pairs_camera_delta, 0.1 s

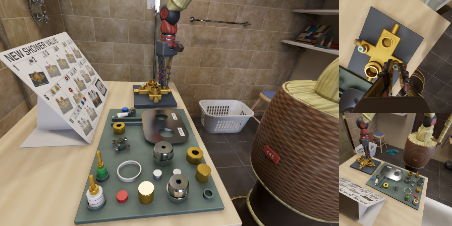R -24 -155 821, -9 86 49, 73 -28 62, 13. Camera 372, 8 -86 -51

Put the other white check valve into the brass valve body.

position x=+0 y=+1 z=+0 rotation rx=-0.2 ry=-0.2 rz=+0.4 grip=+19
